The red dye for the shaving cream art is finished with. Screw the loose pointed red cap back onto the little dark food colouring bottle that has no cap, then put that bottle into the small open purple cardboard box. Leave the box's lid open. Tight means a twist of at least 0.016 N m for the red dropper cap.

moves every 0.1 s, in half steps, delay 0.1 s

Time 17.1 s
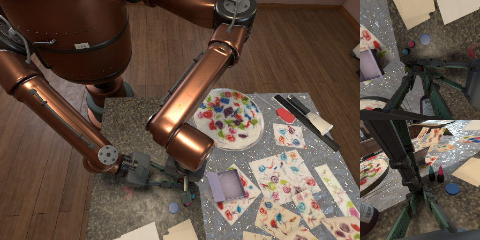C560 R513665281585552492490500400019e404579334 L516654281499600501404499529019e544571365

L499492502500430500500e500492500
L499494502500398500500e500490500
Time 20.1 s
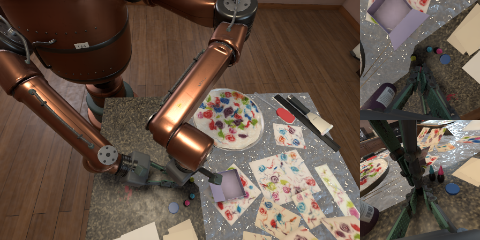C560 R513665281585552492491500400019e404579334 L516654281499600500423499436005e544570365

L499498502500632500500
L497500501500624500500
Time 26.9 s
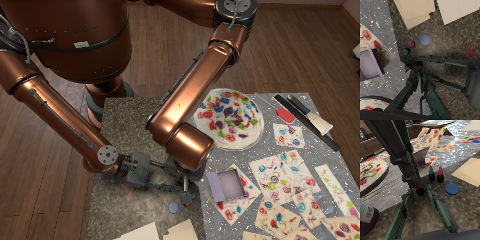C560 R512665281585552492490500400040e404578334 L516653282500600501404499529005e544571365

R438450506 L498398499500494500500
R428440508 L511384498500486500500e499448508
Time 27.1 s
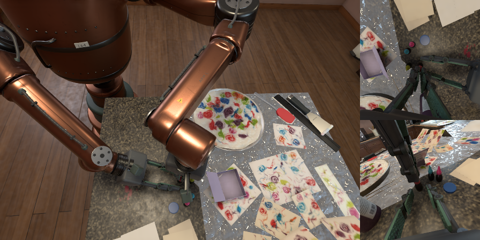C560 R509662281585552491490500401040e400573331 L516648281499600501404499529005e544568365

R425432510 L530384499500478500500e499448508
R430432509 L562404496500472500500e502456516
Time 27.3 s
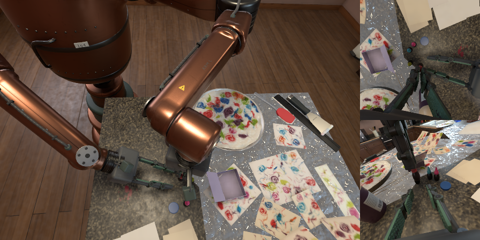C560 R503657282585551491489500401040e394565328 L516637281499600500403499526005e544564366

R437434508 L591436497502470501500
R448442508 L615468496502470501500
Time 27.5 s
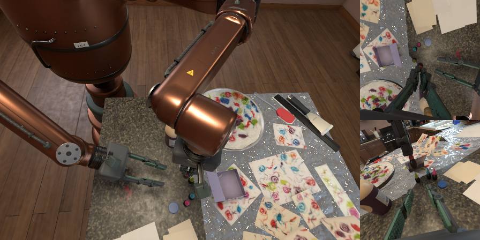C560 R496651282585551490489499401040e386557325 L521627281499600500402499517005e544559368

R457450505 L629488494501470498500
R470466505 L629504494499468497500
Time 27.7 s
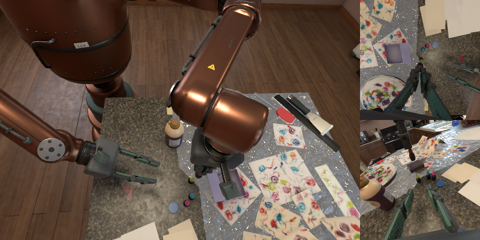C560 R491645283585551491489499401040e381551324 L531624280499600501400498508005e545558369

R483480504 L623518494499470497500
L605540494499470497500e496518488
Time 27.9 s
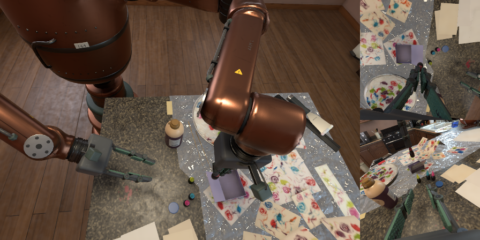C560 R488641284585552491490500401040e378547324 L543624280499600501400499498005e545559369

L579566496499474497500
L550578498499478497500
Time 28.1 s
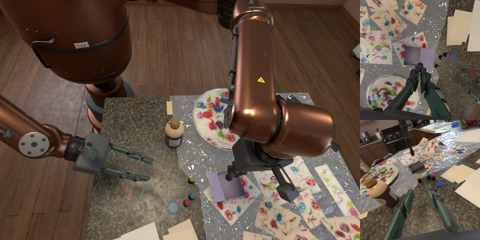C560 R487640284585552491490500401040e377546324 L553626279498600501401498489005e545561368

L523576501499486497500
L508556501
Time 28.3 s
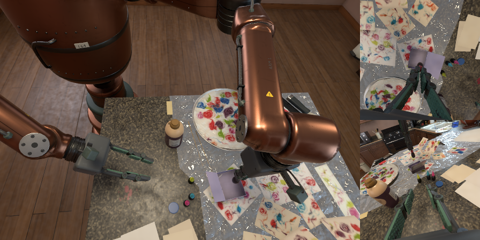C560 R487641284585552491490500401040e377546324 L559634279498600501402499481005e545564367

L500530500
L497510501
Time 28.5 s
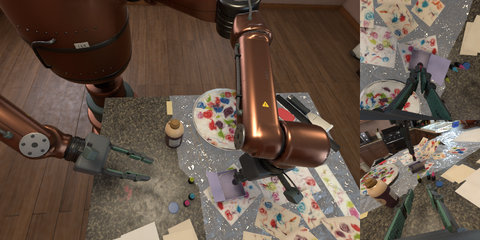C560 R487640284585552491490500400040e378546324 L560640279499600501402499478005e545567367

hold
hold
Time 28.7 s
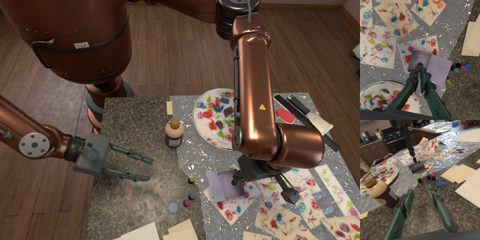C560 R487640284585552492490500400040e378546324 L560641279499600500402499478005e545567367

hold
L499520502
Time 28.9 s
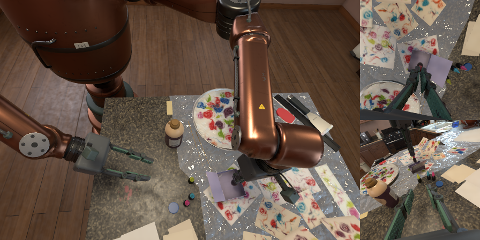C560 R487640284585552492490500400040e378546324 L560641279499600500402499478005e545567367

L501542503
L500558504
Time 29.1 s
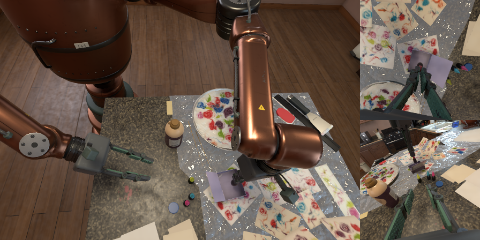C560 R487640284585552492490500400040e378546324 L560643279499600500402499478005e545568367

L499554502
L497544501
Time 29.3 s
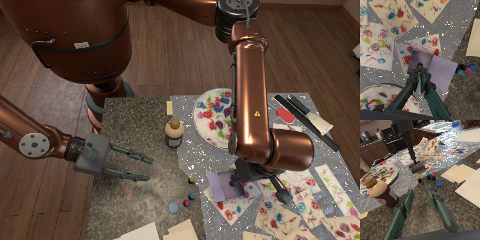C560 R487641284585552492490500400040e378546324 L560648279499600500402499478005e545570367

L497530501
L499516502e499498497
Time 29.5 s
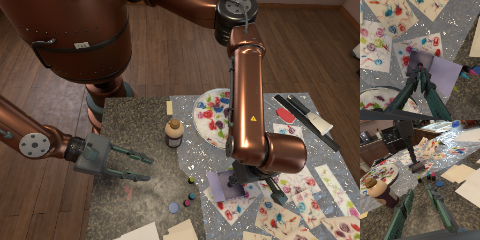C560 R487641284585552492490500400040e378546324 L560652279499600500402499478005e545572367

Le500496500
hold
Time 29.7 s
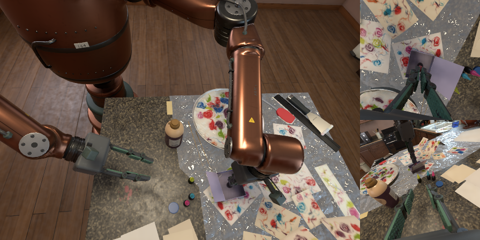C560 R487640284585552491490500400040e378546324 L560654279499600500402499478005e545573367

hold
hold
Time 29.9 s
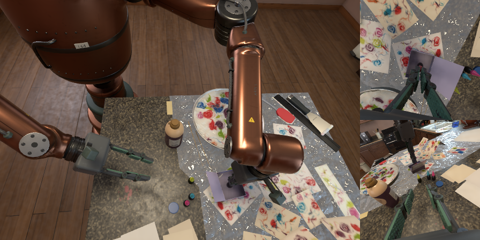C560 R487641284585552492490500400040e378546324 L560654279499600500402499478005e545572367

hold
hold
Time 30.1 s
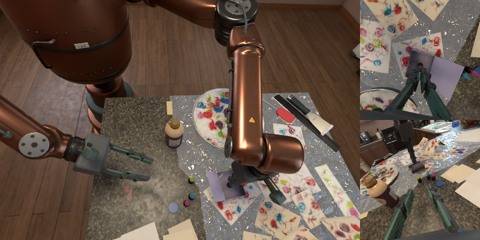C560 R487640284585552491490500400040e378546324 L560653279499600500402499478005e545572367

L498502499
L498502499500500500522
hold
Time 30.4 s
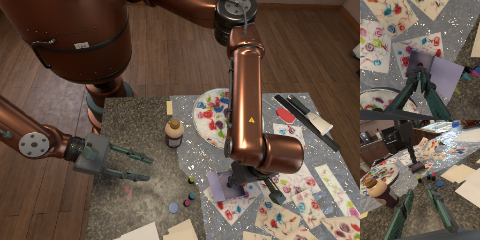C560 R487640284585552491490500400040e378546324 L560653279499600500402499478005e545572367

hold
hold
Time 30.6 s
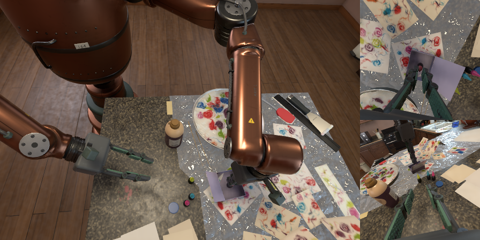C560 R487640284585552492490500400040e378546324 L560654279499600500402499478017e545573366

hold
hold
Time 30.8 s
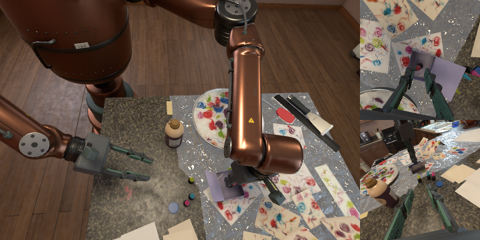C560 R487640284585552492490500400040e378546324 L560654279499600500402499478028e545572367

L500486500
L499462502
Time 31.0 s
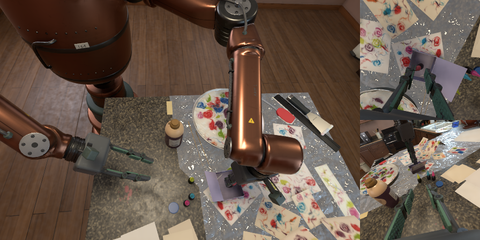C560 R487640284585552492490500400040e378546324 L560654279499600500402499478028e545573367

L499430502
L497406501
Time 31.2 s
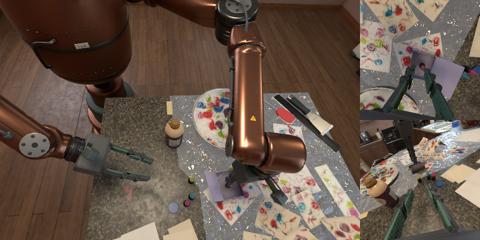C560 R487641284585552492490500400040e378546324 L560650279499600500402499478028e545572367

L496396499
L498398499e494454500
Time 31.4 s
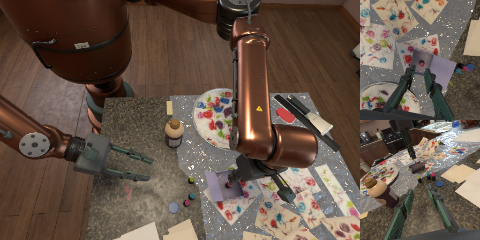C560 R487640284585552492490500400040e378546324 L560641279499600500402499478028e546568368

L500422500
L500454500
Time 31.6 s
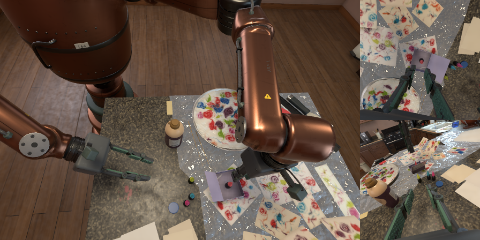C560 R487640284585552492490500400040e378546324 L560632279499600500402499478028e545565368

hold
hold
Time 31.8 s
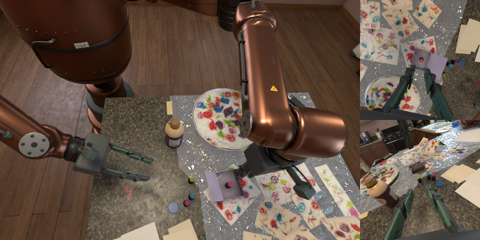C560 R487640284585552492490500400040e378546324 L560629279499600500402499478028e545562368

hold
hold
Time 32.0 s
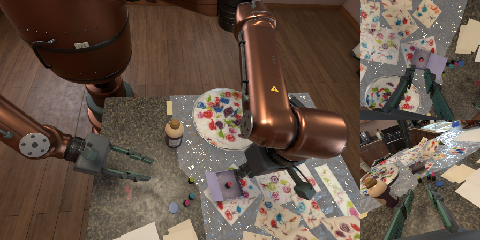C560 R487641284585552492490500400040e378546324 L560629279499600500402499478028e545562368

hold
hold
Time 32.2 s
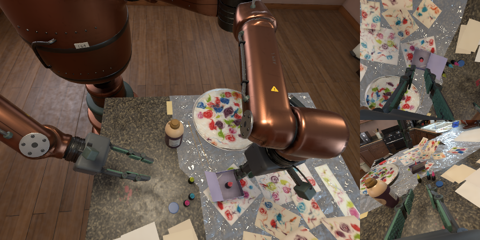C560 R487640284585552492490500400040e378546324 L560629279499600500402499478028e545562368

hold
hold
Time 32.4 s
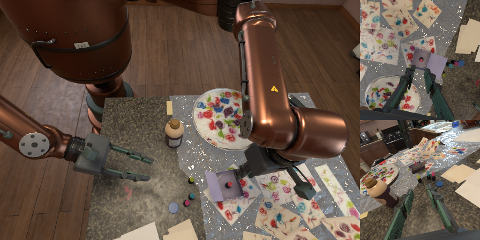C560 R487640284585552492490500400040e378546324 L560629279499600500402499478028e545562368

hold
hold
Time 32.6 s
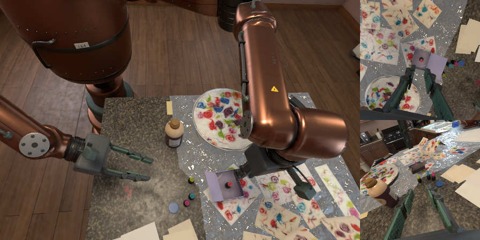C560 R487640284585552492490500400040e378546324 L560629279499600500402499478028e545562368

done
